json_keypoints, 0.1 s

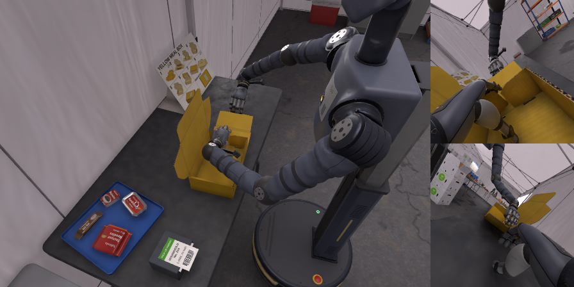R 445 -366 794, 2 52 -86, 3 86 52, 40, tips 15 19 124, 21 74 126, 4 74 125, -13 75 122, -28 78 109. L 469 -135 800, -2 -45 -89, 3 89 -45, 96, tips 15 11 123, 21 -106 124, 4 -106 125, -12 -107 122, -28 -105 102. Base. Camera 272 733 1759, 19 -65 -73, -97 -25 -3
{"right": {"points": [442.7, -427.5, 896.4, 443.9, -391.5, 778.1, 445.4, -339.9, 809.1], "thumb": [14.9, 19.0, 124.4], "index": [21.2, 74.1, 125.6], "middle": [4.1, 74.3, 125.3], "ring": [-12.7, 75.3, 121.7], "little": [-28.0, 77.5, 109.4]}, "left": {"points": [470.8, -81.6, 906.9, 470.8, -83.5, 773.7, 466.9, -187.1, 825.7], "thumb": [15.2, 11.2, 122.6], "index": [21.1, -105.6, 123.9], "middle": [4.2, -106.0, 125.3], "ring": [-12.4, -106.7, 121.8], "little": [-28.1, -104.9, 101.9]}, "base": [0.0, 0.0, 0.000]}

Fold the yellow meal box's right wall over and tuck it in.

{"right": {"points": [443.6, -427.5, 895.9, 444.7, -391.4, 777.6, 446.3, -340.0, 808.5], "thumb": [15.0, 19.0, 124.4], "index": [21.1, 74.1, 125.7], "middle": [4.1, 74.4, 125.2], "ring": [-12.7, 75.6, 121.7], "little": [-27.9, 77.4, 109.4]}, "left": {"points": [470.5, -78.8, 900.3, 470.1, -81.8, 767.0, 466.1, -185.0, 819.8], "thumb": [14.7, 11.3, 122.0], "index": [21.1, -102.9, 124.8], "middle": [4.2, -99.6, 125.8], "ring": [-12.4, -103.3, 122.3], "little": [-28.6, -101.0, 104.1]}}
